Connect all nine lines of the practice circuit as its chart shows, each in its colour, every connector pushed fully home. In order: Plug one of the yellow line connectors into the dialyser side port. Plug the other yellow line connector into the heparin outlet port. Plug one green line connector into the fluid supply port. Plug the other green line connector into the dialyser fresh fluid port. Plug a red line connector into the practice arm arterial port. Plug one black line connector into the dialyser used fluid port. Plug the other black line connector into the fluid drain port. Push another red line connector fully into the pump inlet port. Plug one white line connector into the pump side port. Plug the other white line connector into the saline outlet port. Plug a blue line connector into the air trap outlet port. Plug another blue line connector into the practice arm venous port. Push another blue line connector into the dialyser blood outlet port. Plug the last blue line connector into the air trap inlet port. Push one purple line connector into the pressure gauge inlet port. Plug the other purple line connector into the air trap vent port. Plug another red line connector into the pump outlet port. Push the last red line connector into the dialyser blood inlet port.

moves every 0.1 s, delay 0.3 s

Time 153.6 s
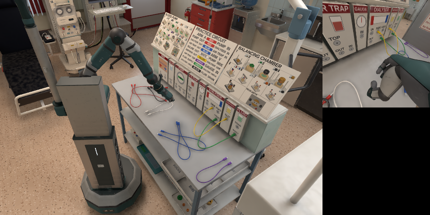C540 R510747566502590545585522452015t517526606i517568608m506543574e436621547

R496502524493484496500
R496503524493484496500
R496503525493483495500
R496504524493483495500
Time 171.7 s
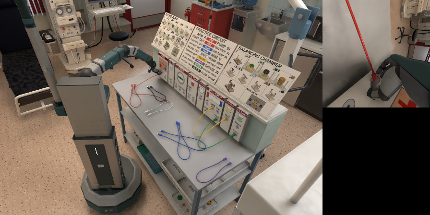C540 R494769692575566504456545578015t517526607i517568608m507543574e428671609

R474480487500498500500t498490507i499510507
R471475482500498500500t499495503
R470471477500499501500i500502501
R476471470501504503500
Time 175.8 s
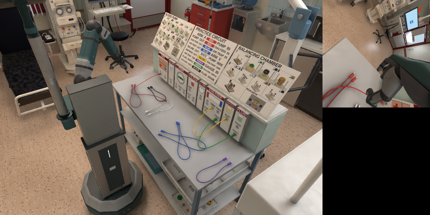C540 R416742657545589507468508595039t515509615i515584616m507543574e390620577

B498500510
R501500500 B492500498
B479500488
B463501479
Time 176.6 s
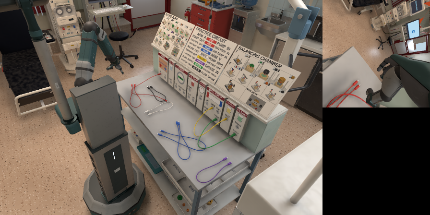C540 R418742649545589509464509593039t515509615i515584616m507543574e399620565

B462501479
R499500501 B477500487
R497501503 B491500494
B499500489
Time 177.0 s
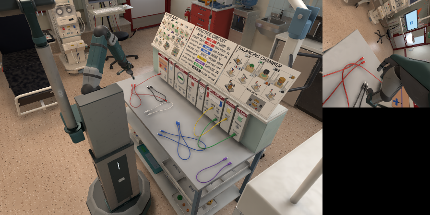C540 R446741626545589506472508596039t515509615i515584616m507543574e417620548

B501500475
R502500499 B501500460
B500500447
B500500437
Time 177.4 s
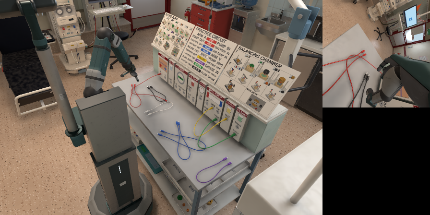C540 R450742624545589504475508596039t515509615i515584616m507543574e420620546

R501500500 B500500430
B500500427
B500500426
B500500429
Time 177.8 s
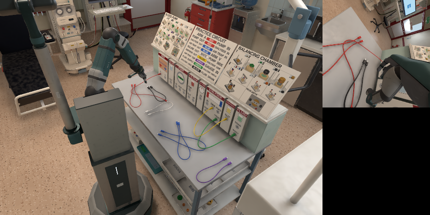C540 R477741614545589495494508599039t515509615i515584616m507543574e432620543

B500500436
B500500446
B500500458
R499500500 B500500471
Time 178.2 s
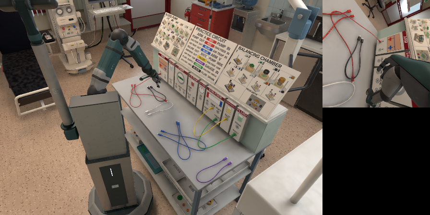C540 R503742597543589486515508599039t515509615i515584616m507543574e444620537

B500500486
R499500501
hold
hold
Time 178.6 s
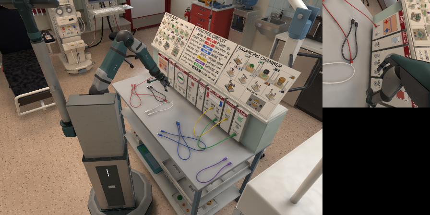C540 R513742588542589482524508597039t515509615i515584616m507543574e449620533

hold
R495502512504504503500
R489504524508508506500
R485506529510510508500
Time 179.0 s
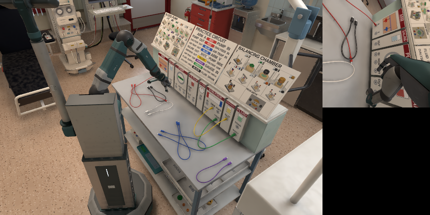C540 R512742588542589482524508597039t515509615i515584616m507543574e449620534

R484506530511511509500
R482506531511511509500
R482506532511510509500
R482506532511510510500
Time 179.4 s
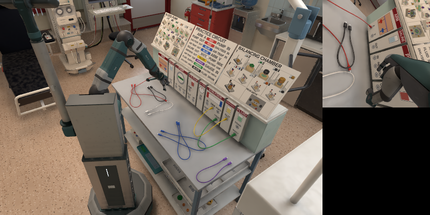C540 R507744599529595490536499593039t515509615i515584616m507543574e448623539

R483506530511511510500
R484506530511511510500
R484507530510511510500
R484508531510510511500
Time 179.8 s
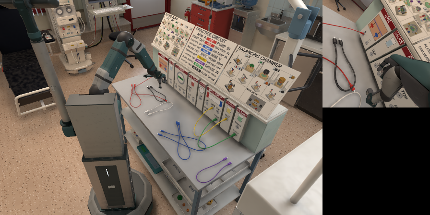C540 R499747613515599502551491585039t515509615i515584616m507543574e447626544

R484509531510510511500
R483508531510510511500
R483507531510510511500
R484506531510510511500
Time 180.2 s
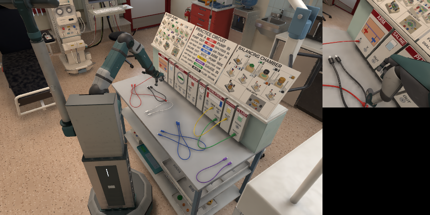C540 R493750625502599513564489576039t515509615i515584616m507543574e446631551

R485507530509510511500
R484511530509510512500
R484517530509510512500
R487528529508509511500
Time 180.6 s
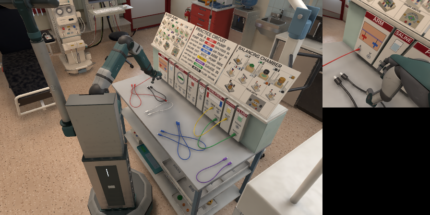C540 R486752638488595528576491564039t515509615i515584616m507543574e444637557

R492537526507507509500
R496539516504505505500
R499536507502502502500
R502528501
